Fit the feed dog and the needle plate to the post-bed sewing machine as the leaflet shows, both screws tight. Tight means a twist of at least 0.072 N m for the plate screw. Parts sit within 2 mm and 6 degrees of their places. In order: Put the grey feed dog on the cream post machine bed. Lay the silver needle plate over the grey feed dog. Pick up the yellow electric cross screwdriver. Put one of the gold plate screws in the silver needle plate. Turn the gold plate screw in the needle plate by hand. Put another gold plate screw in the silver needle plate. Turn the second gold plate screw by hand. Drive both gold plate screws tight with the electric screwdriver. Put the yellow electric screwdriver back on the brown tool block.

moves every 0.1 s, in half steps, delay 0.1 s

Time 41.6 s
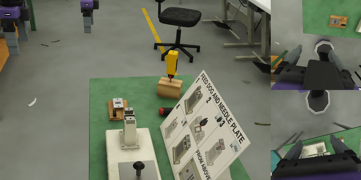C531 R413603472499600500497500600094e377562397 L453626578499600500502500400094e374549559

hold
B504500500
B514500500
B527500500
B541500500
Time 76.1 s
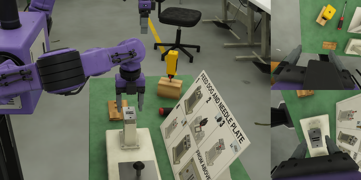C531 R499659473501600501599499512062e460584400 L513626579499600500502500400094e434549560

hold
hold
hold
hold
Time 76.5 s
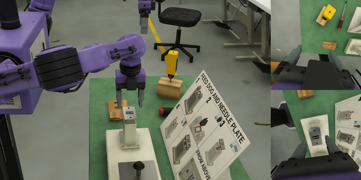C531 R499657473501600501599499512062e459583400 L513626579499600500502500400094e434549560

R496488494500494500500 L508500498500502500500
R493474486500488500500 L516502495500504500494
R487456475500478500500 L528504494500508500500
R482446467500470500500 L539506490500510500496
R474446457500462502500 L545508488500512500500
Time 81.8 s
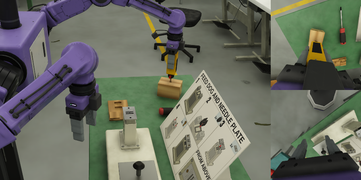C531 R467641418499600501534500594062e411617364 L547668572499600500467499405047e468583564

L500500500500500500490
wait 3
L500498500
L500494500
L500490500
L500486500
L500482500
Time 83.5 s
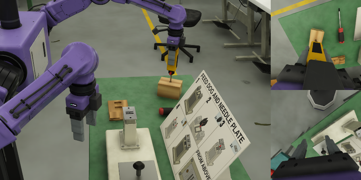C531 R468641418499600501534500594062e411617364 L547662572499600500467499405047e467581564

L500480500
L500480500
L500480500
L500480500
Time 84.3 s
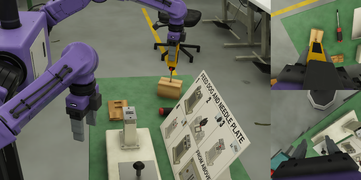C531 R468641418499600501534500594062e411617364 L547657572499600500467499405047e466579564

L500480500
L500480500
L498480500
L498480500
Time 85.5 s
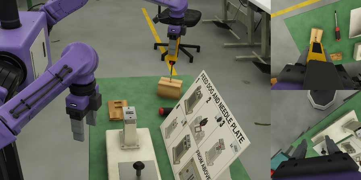C531 R468641418499600501534500594062e411617364 L547649572499600500467499405047e465577565

L500482498
L500482498
hold
hold
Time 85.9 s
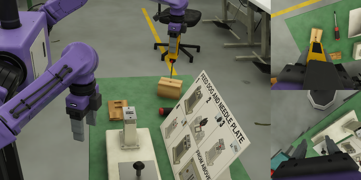C531 R468641418499600501534500594062e411617364 L547647572499600500467499405047e464577565

hold
hold
L488496493
L477494485
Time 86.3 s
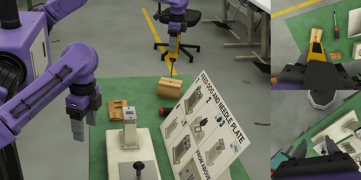C531 R468641418499600501534500594062e411617364 L547647572499600500467499405047e464576565

L461492472e469456474
L448492463
L436492454
L431494450
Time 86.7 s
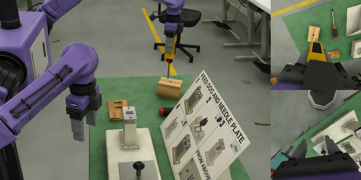C531 R468641418499600501534500594062e411617364 L541646567499600500467499405047e459569561

L427494446500500500500
L427496446
L425498446
L425500446
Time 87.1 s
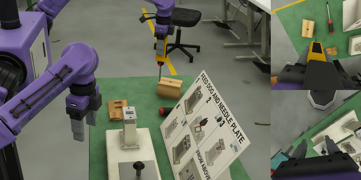C531 R468641418499600501534500594062e411617364 L530646559500600500467500405047e451560555

L425504444
L425506444
L425508442
L425510442
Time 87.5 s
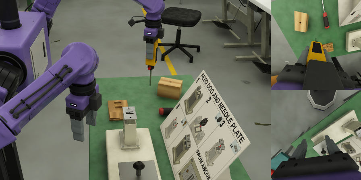C531 R468641418499600501534500594062e411617364 L518647550500600500467500405047e442555550

L425512442e451476481
L427516442
L431520444e460482496
L435524448e468484504
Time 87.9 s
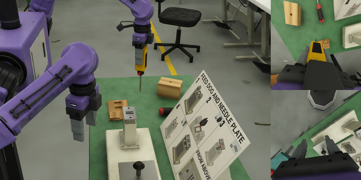C531 R467641418499600501534500594062e411617364 L507649541500600500467500405047e435551547

L439528451
L444534453e486492507
L450538459e496496508
L458542466
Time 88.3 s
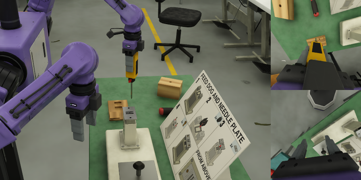C531 R467641418499600501534500594062e411617364 L499654534500600500467500405047e432550548

L467538474
L477530481
L485518489
L492508494
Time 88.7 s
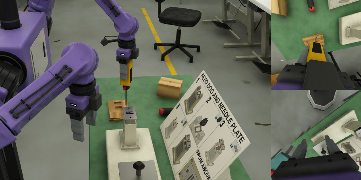C531 R468641418499600501534500594062e411617364 L494660530499600500467499405047e432550547

hold
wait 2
L500500500
L498502498
L498504498
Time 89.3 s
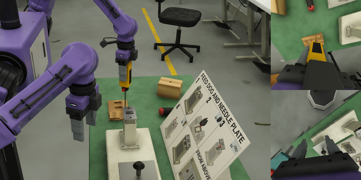C531 R468641418499600501534500594062e411617364 L494661530499600500467499405047e433550547

L496504498
L498502500
hold
hold
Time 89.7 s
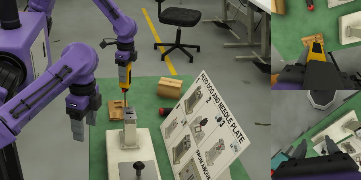C531 R468641418499600501534500594062e411617364 L494662530499600500467499405047e433550546

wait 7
L498496500
hold
hold
L500496500
hold
hold
hold
hold
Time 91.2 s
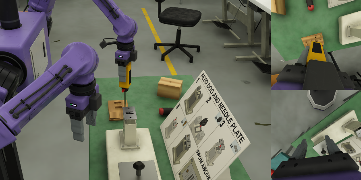C531 R468641418499600501534500594062e411617364 L494661530499600500467499405047e433550547

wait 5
L498500500
hold
L498502500
L500502500
L500502500
L500502500
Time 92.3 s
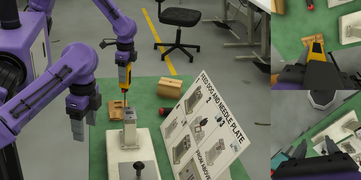C531 R468641418499600501534500594062e411617364 L494662530499600500467499405047e433550546

L500502502
L500502502
L500502502
L498502500
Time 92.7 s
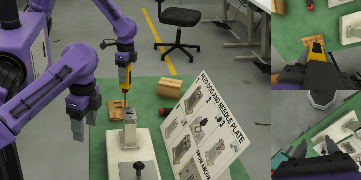C531 R468641418499600501534500594062e411617364 L494663530499600500467499405047e433551546

L498502500
L498502500
L500502500
L500502500
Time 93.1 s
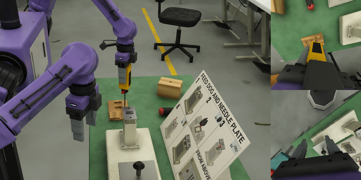C531 R467641418499600501534500594062e411617364 L493663530499600500467499405047e434551546

L500502500
L500498500
hold
hold
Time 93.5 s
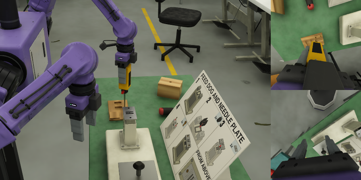C531 R467641418499600501534500594062e411617364 L493663530499600499467499405047e434551546

hold
hold
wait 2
L500500500
hold
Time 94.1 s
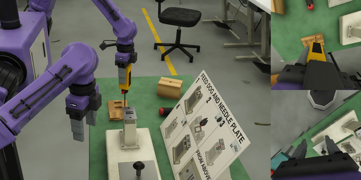C531 R467641418499600501534500594062e411617364 L493663530499600500467499405047e434551546

hold
hold
hold
hold
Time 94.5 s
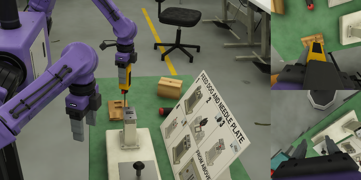C531 R467641418499600501534500594062e411617364 L493663530499600500467499405047e434551546

hold
hold
hold
L500500502
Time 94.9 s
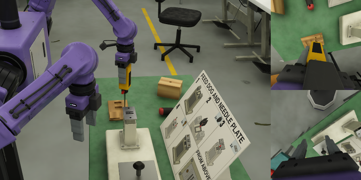C531 R467641418499600501534500594062e411617364 L493663530499600500467499405047e434551546

hold
hold
hold
hold
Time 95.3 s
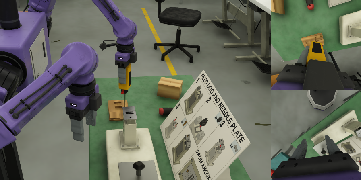C531 R467641418499600501534500594062e411617364 L493663530499600499467499405047e434551546

hold
hold
L500496500500500500500
L500494500
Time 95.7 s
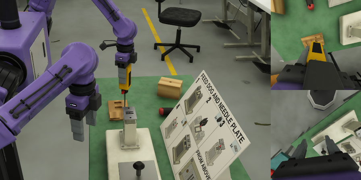C531 R468641418499600501534500594062e411617364 L493664530499600500467499405047e434551546

L500490500
L500490500
hold
L500494502
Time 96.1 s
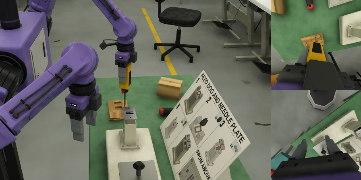C531 R467641418499600501534500594062e411617364 L494662530499600499467499405047e433551547

hold
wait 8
L498498498
hold
L498498496
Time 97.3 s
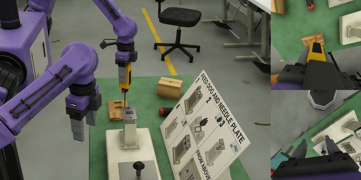C531 R468641418499600501534500594062e411617364 L493662530499600499467499405047e433551547

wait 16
L500498500
hold
hold
Le502500506
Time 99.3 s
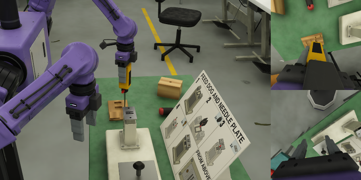C531 R468641418499600501534500594062e411617364 L494662530499600499467499405047e433551547

L498498498502500498500
hold
hold
L500498500500500500500
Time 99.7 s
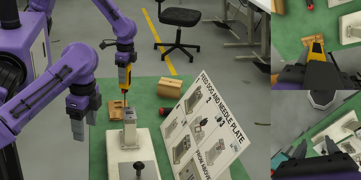C531 R468641418499600501534500594062e411617364 L493662529500600500467500405047e433551546

hold
hold
hold
hold
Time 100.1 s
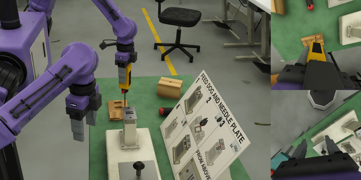C531 R468641418499600501534500594062e411617364 L494662529499600500467500405047e433551547

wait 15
L498500500
hold
L498502500
L500502500
L500502500
